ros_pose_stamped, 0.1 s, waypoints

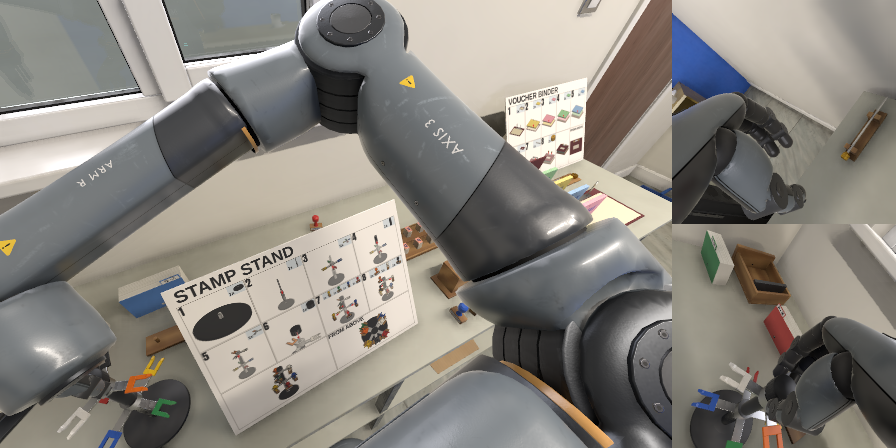R 380 192 205, 0 0 -100, 80 59 0, 21, tips 16 28 123, 25 66 124, 6 65 124, -13 41 58. L 378 445 262, 0 0 -100, 91 -42 0, 42, tips 16 -18 123, 26 -76 124, 6 -76 124, -13 -40 67. Base. Camera 120 -39 623, 61 -35 -72, -49 -87 0
right_pose: {position: {x: 0.3796, y: 0.1924, z: 0.2055}, orientation: {x: -0.451, y: -0.893, z: 0.000, w: 0.002}}
right_gripper: {position: 0.0211}
right_thumb: {thumb_x: 0.0163, thumb_y: 0.0281, thumb_z: 0.1232}
right_index: {index_x: 0.0253, index_y: 0.0662, index_z: 0.1244}
right_middle: {middle_x: 0.0056, middle_y: 0.0653, middle_z: 0.1244}
right_ring: {ring_x: -0.0134, ring_y: 0.0412, ring_z: 0.0580}
left_pose: {position: {x: 0.3780, y: 0.4453, z: 0.2621}, orientation: {x: 0.844, y: 0.537, z: 0.000, w: 0.000}}
left_gripper: {position: 0.0418}
left_thumb: {thumb_x: 0.0161, thumb_y: -0.0177, thumb_z: 0.1232}
left_index: {index_x: 0.0262, index_y: -0.0757, index_z: 0.1242}
left_middle: {middle_x: 0.0056, middle_y: -0.0763, middle_z: 0.1241}
left_ring: {ring_x: -0.0131, ring_y: -0.0404, ring_z: 0.0666}
base: {forward: 0.0000, left: 0.0000, turn_left: 0.000}

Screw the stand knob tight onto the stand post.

right_pose: {position: {x: 0.3795, y: 0.1932, z: 0.2053}, orientation: {x: -0.682, y: -0.731, z: -0.002, w: 0.000}}
right_gripper: {position: 0.0061}
right_thumb: {thumb_x: 0.0183, thumb_y: 0.0415, thumb_z: 0.1197}
right_index: {index_x: 0.0243, index_y: 0.0600, index_z: 0.1228}
right_middle: {middle_x: 0.0056, middle_y: 0.0592, middle_z: 0.1223}
right_ring: {ring_x: -0.0133, ring_y: 0.0417, ring_z: 0.0572}
left_pose: {position: {x: 0.3780, y: 0.4451, z: 0.2622}, orientation: {x: 0.844, y: 0.537, z: 0.000, w: 0.000}}
left_gripper: {position: 0.0416}
left_thumb: {thumb_x: 0.0163, thumb_y: -0.0177, thumb_z: 0.1232}
left_index: {index_x: 0.0262, index_y: -0.0766, index_z: 0.1242}
left_ring: {ring_x: -0.0132, ring_y: -0.0404, ring_z: 0.0667}
base: {forward: 0.0002, left: 0.0000, turn_left: 0.001}
